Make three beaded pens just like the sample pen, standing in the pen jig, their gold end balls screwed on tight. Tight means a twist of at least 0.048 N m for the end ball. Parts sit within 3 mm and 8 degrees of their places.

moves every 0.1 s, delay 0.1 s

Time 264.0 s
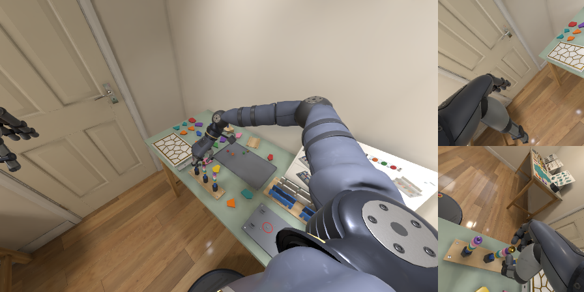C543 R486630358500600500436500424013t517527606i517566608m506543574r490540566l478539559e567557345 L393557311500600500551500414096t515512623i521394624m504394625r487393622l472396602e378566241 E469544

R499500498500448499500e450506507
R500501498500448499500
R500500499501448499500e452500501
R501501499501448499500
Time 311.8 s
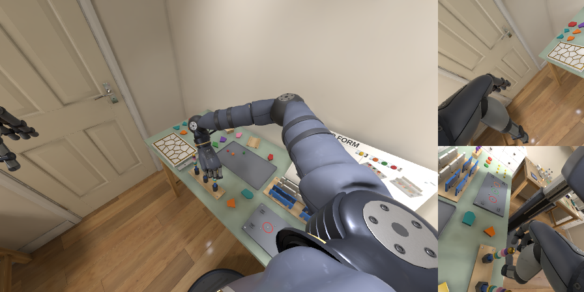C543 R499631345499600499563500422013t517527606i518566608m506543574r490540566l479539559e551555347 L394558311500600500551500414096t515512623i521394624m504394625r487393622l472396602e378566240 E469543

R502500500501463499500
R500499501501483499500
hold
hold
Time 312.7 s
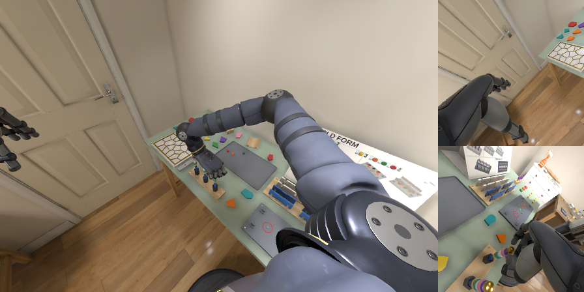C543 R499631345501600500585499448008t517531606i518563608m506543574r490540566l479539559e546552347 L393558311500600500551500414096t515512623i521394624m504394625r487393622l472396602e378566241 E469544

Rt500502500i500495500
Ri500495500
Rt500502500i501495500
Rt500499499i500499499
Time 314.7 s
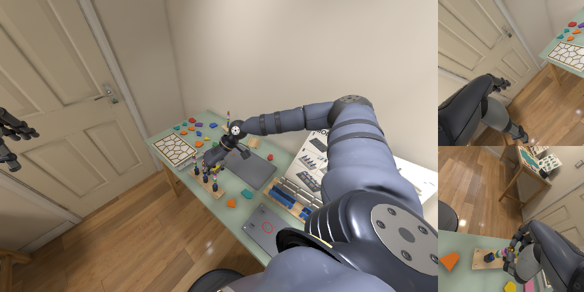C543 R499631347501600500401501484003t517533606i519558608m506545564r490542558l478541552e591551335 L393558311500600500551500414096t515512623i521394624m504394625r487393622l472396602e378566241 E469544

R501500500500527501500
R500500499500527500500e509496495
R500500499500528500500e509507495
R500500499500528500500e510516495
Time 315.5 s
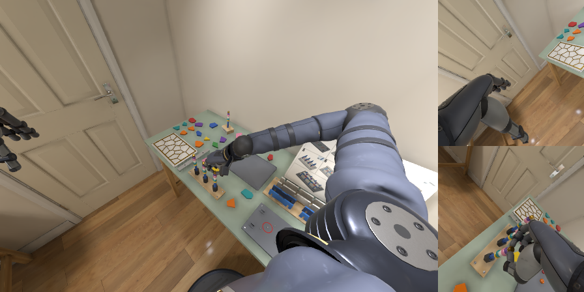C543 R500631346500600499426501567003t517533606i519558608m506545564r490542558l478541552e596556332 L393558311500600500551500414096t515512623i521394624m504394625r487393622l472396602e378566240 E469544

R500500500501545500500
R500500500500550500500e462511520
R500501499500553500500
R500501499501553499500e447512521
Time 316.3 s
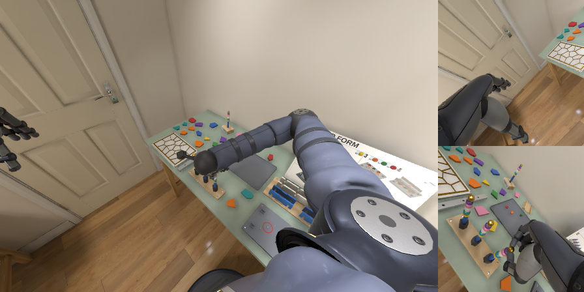C543 R500631346498600501555500584003t517534606i519558608m506545564r490542558l478541552e562565345 L393558311500600500551500414096t515512623i521394624m504394625r487393622l472396602e378566241 E469544

R499500499499537498500e467482505
R500500499500517499500
hold
R501500500
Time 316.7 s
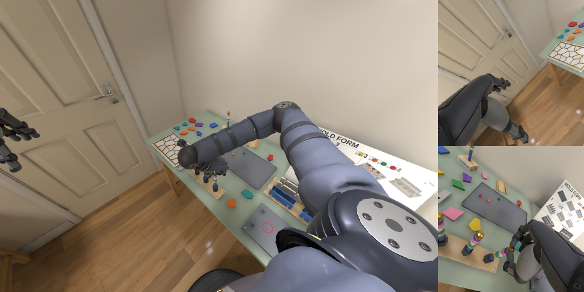C543 R500631345500600501580500561003t517534606i519558608m506545564r490542558l478541552e554561346 L393558311500600500551500414096t515512623i521394624m504394625r487393622l472396602e378566240 E469544

hold
hold
Rt502503498i500497499r500501499e497496500
R500501500t501501499i500499499
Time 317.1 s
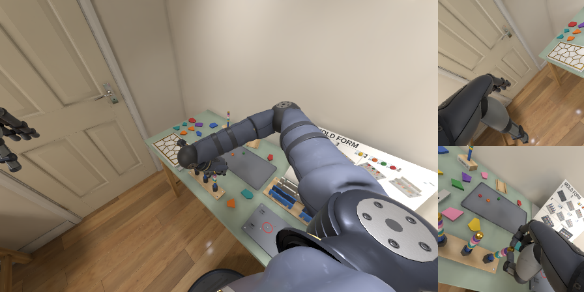C543 R500631346500600501579500561003t518534606i519558608m506545564r490542558l478541552e553560346 L394558311500600500551500414096t515512623i521394624m504394625r487393622l472396602e378566240 E469544

Rt500499500i500501500r500499500e498491501
R500498500t499498500i500501500r500499501
R500487500t499496501i500503500e497479500 Le500500500
R500476500t500496500i500504500e499471500
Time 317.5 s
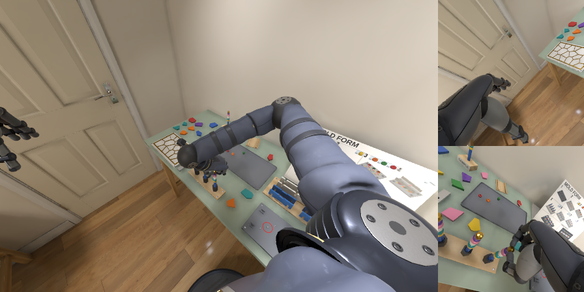C543 R500629346500600501579500561006t517531606i518560608m506545564r490541558l478541552e552555346 L393558311500600500551500414096t515512623i521394624m504394625r487393622l472396602e378566240 E469544

R500473499t500496500i499506500m500499503r500500502l500499502e499471499
R500477499t500498500m500500506r500500504l500499504e499475498
R500486500m500500506e498483498
Rm500500506r500500503l500500503e499493499
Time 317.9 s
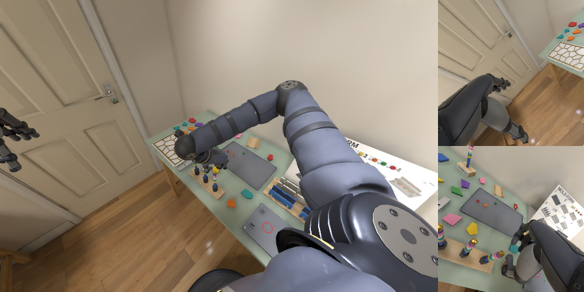C543 R500619346500600501579500561013t517528606i517566608m506544570r490541562l478540556e552544346 L393558311500600500551500414096t515512623i521394624m504394625r487393622l472396602e378566241 E469544

Rm500499504r500500502
Rm500499503r500500502l500500502
R500499500r500500502
Rt501497504i500504506m500500505
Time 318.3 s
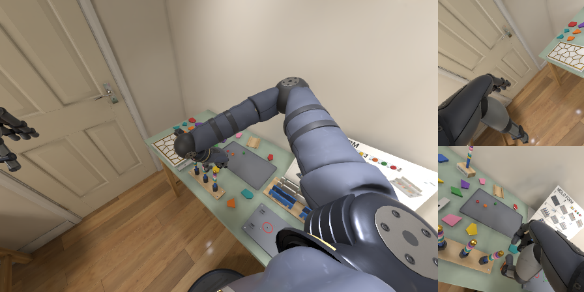C543 R500620346500600501579500561012t517528606i517566608m506543574r490541564l478540558e552544346 L393558311500600500551500414096t515512623i521394624m504394625r487393622l472396602e378566240 E469544

Rt501487513i500516515m499505522r500499501l501499501
Rt501475517i502530516m498527543r500499501
Rt499468512i503530509m498552544
Rt499475504i506520501m500554526r500500501
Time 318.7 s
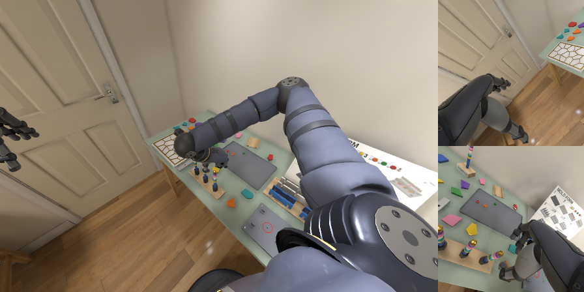C543 R500619346500600501579500561079t518497625i519601626m504581624r490540566l479539559e552544346 L393558311500600500551500414096t515512623i521394624m504394625r487393622l472396602e378566240 E469544

Rt497487499i505509499m502533506
Rt498494498m502516499
hold
R500500500500496500500t499504501i500496501m501495500
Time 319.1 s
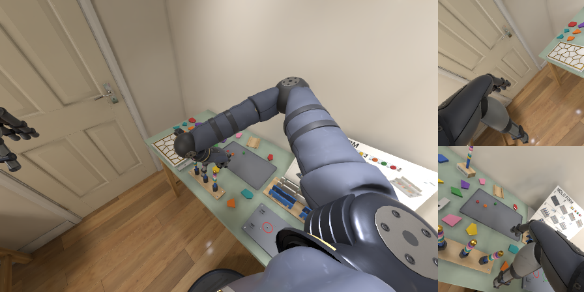C543 R500619346500600501579500561096t516488623i523604625m506606625r490540566l479539559e552544346 L393558311500600500551500414096t515512623i521394624m504394625r487393622l472396602e378566241 E469544

R500500500500478500500t499514501i500488500m500488500
R500500500500458500500t500516501m500488500
R501500499500449500500t500512500i500493499m500488500e534491495
R501500499500447500500t500511500i500491500m500488500
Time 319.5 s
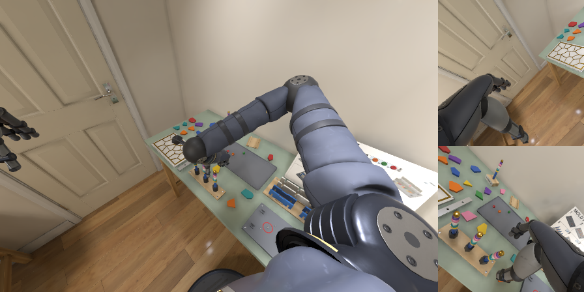C543 R500619346500600500540500592073t515504624i523591625m506591625r490540566l479539559e561542345 L393558311500600500551500414096t515512623i521394624m504394625r487393622l472396602e378566241 E469544

R501500499500446500500t500513500i500488500m500488500
R500500499500446500500t500512500i500490500m500488500
R500499500500447501500t500510500i500489500m500488500
R501499500500448501500t500509500i500488500m500488500
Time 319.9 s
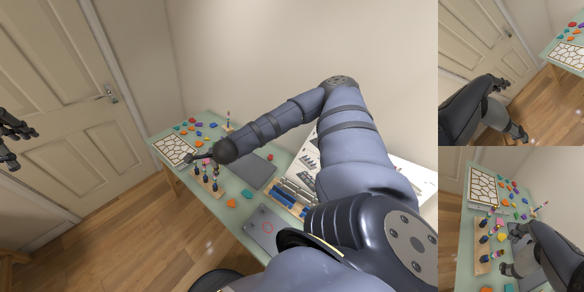C543 R500619345500600500462500593044t515518625i523578626m506575625r490540566l479539559e584542338 L393558311500600500551500414096t515512623i521394624m504394625r487393622l472396602e378566240 E469544

R501499500500452501500t500509500i500488500m500495500
R501500500500457501500t500503500i500494500m500495500
R500500501499462501500t500504500i500497500
R499500501499467501500t500503499i500497499m500497499r500500499
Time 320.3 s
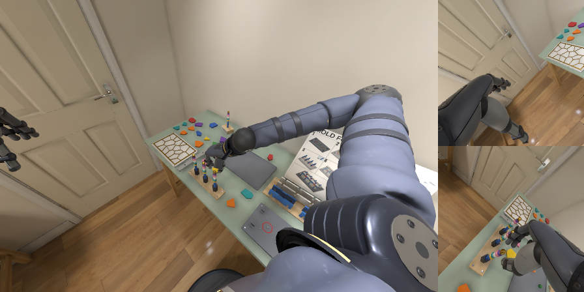C543 R500619345500600500411500545026t515526625i523567626m506567625r490540566l479539559e597543331 L393558311500600500551500414096t515512623i521394624m504394625r487393622l472396602e378566241 E469544

R499500502500471501500t500501500i500499500m500499500r501500500
R500500501500472500500t500501500r500500501e501500500
R500499501500471500500r500500501e500510502
R501500500500470500500
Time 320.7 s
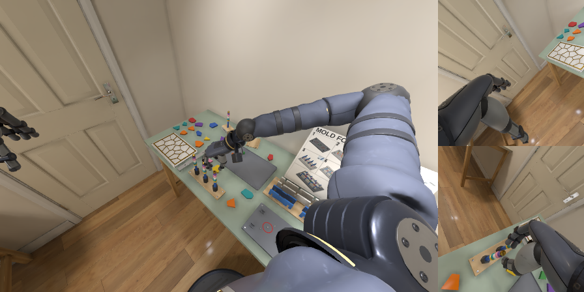C543 R500620346500600500400500504024t515527624i523566626m506566625r490540567l479539559e597544331 L393558311500600500551500414096t515512623i521394624m504394625r487393622l472396602e378566241 E469544

R500500500500469500500
R499500500500466500500
R499500500500459500500
R500500500500452501500
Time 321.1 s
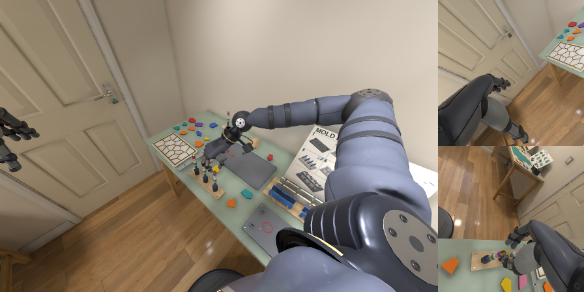C543 R500620346501600500409501459024t515527624i523566626m506566625r490540567l479539559e592548335 L393558311500600500551500414096t515512623i521394624m504394625r487393622l472396602e378566240 E469544

R500500500499448501500
R499500499499447500500e455501520
R499500499500446499500
R499499500501446499500
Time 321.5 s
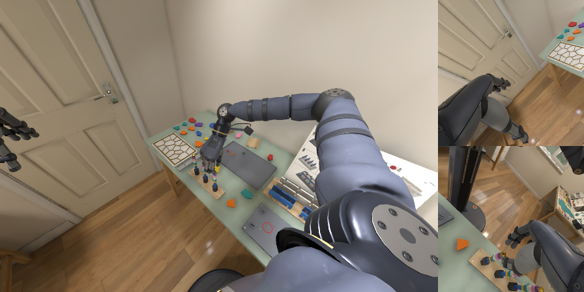C543 R500619345500600499464499407024t515527624i523566626m506566625r490540567l479539559e575549342 L393558311500600500551500414096t515512623i521394624m504394625r487393622l472396602e378566240 E469544

R500500500501446500500e455499511
R501500500501446500500
R501500501501446499500e460495505
R500501501501449499500
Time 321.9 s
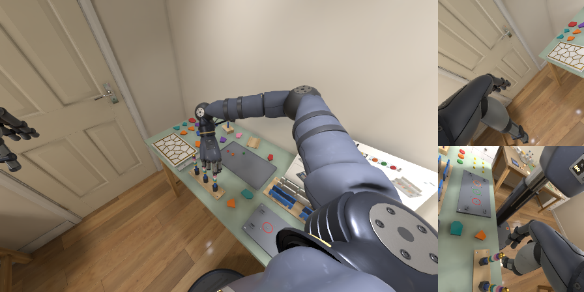C543 R500619345500600499550499413024t515527624i523566626m506566625r490540567l479539559e557549346 L393558311500600500551500414096t515512623i521394624m504394625r487393622l472396602e378566240 E469544

R499502501501462499500
R499504500501476499500e486496500
R500506501501482500500
R500506501501483500500
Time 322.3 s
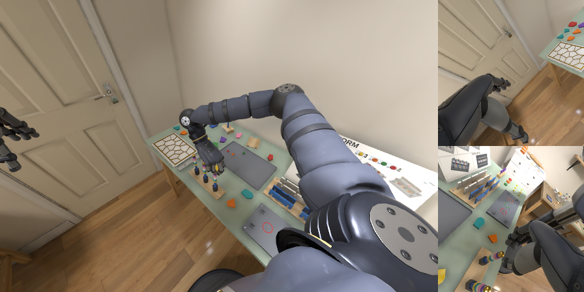C543 R500622346500600499578500437024t515527624i523566626m506566625r490540567l479539559e550548346 L393558311500600500551500414096t515512623i521394624m504394625r487393622l472396602e378566240 E469544

R500507501500484500500
R499507501500486500500
R499511500500492500500
R500514499
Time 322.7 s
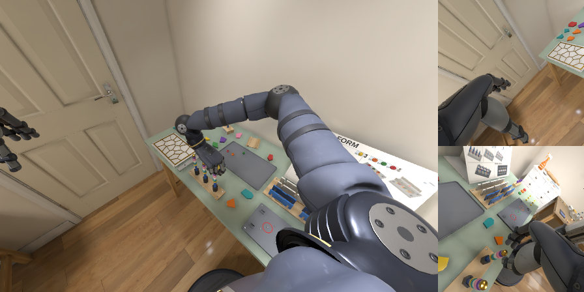C543 R499625346500600499587500451024t515527624i523566626m506566625r490540567l479539559e547550347 L393558311500600500551500414096t515512623i521394624m504394625r487393622l472396602e378566240 E469544

R501510500
hold
R500500500
hold
Rt500504500i500495500m500495500
Rt500505500i500494500
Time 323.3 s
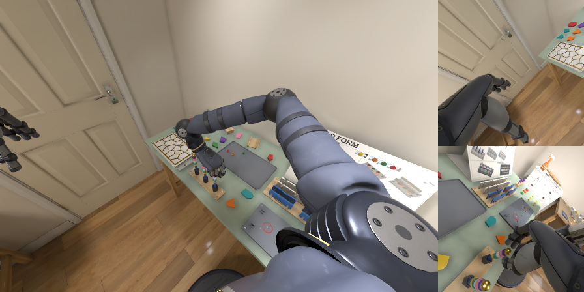C543 R499627346500600499587500451022t515528624i523565626m506565626r490540567l479539559e547551347 L393558311500600500551500414096t515512623i521394624m504394625r487393622l472396602e378566240 E469544

Rt500505500i500493500m500494500
Rt500505500i500493500m500494500
Rt500505500i500493500m500494500
Rt500505500i500493500m500494500
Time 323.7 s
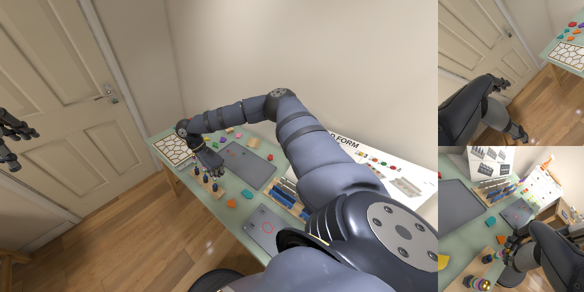C543 R499627346500600499587500451010t515533625i524558626m506558626r490540567l479539559e547551347 L393558311500600500551500414096t515512623i521394624m504394625r487393622l472396602e378566240 E469544

R500500500500503500500t500499500i500499499m500494500
R500500500500519500500t501506498i499495498m500498498r500500499e506500500
R500501500500536500500t502513496i499494497m500497497r500500497l500500498
R500500500500544500500t502517494i498493497m499496496
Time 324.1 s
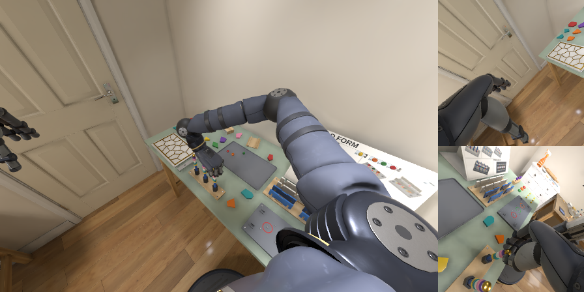C543 R499627346500600500576500435007t515533625i524555626m506555626r490540566l479539559e550552347 L393558311500600500551500414096t515512623i521394624m504394625r487393622l472396602e378566241 E469544

R501500500500545500500t502514496m499495498r500500497l501500497e525504499
R501500500500545500500r500500497
R500499500500545501500t502514495i498491497m500494497r500500497l501501498e533501496 Le500501500
R500499499500545501500r500500497l500500498
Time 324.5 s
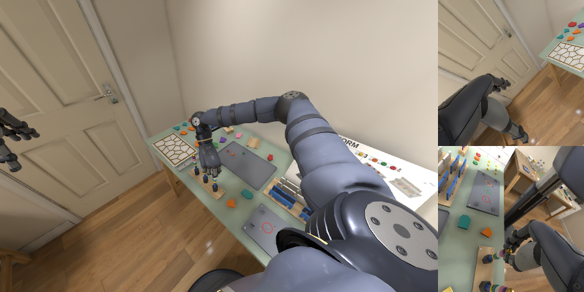C543 R499627346500600500511500401005t514535624i524555626m506555625r490540562l479540556e561554346 L393558311500600500551500414096t515512623i521394624m504394625r487393622l472396602e378566240 E469544

R501500500500545500500r500500497l500500498
R501500500500546500500l500500498e539499489
R501499499500543501500t504515495r500501497l500501498
R500499499500526501500
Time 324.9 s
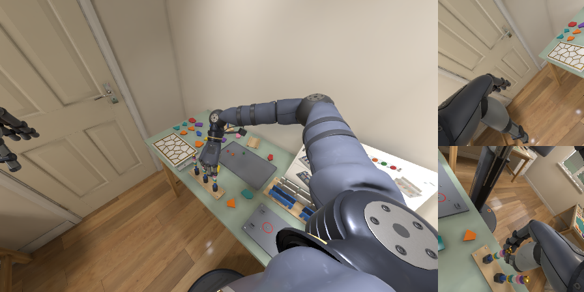C543 R499628346500600500447500415005t512536624i524554626m506556625r490540558l479540553e578554342 L393558311500600500551500414096t515512623i521394624m504394625r487393622l472396602e378567240 E469544

R500499499500509501500t506515496m500492497l500501498
R499500500t507515496i498494498r499501499
hold
Rt508515495i498493497m499492496r499501499l500501500
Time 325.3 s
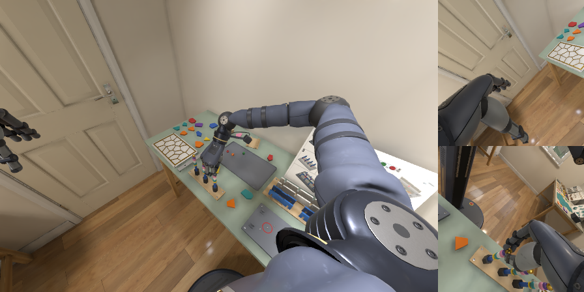C543 R499628346499600500441500420005t512536624i524554626m507556626r490541557l478541551e580554341 L393559311500600500551500414096t515512623i521394624m504394625r487393622l472396602e378567240 E469544

R500500500500504500500
R500500500500516500500e511496494
R500500500500528500500
R501499499500533500500
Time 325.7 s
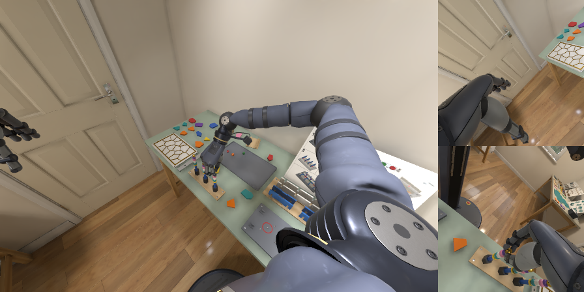C543 R499627346500600500425500434004t512536624i524554626m506556625r489542556l478542551e585552339 L393558311500600500551500414096t515512623i521394624m504394625r487393622l472396602e378566240 E469544

R500499499500529500500t509515495r500501499
R499499499500516500500
R500499500
R500500500500501500500
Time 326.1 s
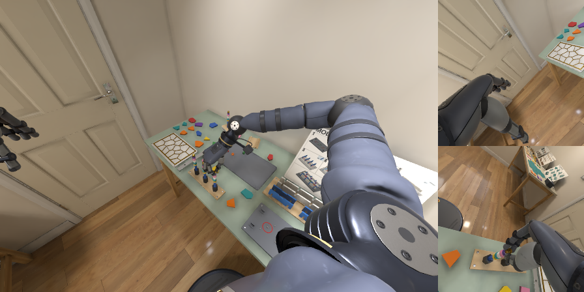C543 R499627346500600500410500456004t512536624i524554625m506556625r490543556l478542551e590552336 L393557311500600500551500414096t515512623i521394624m504394625r487393622l472396602e378566241 E469544

hold
R500499499t511515495
Rt507510497i499495498m500495498
R500500500t502502500i500499500m500499500
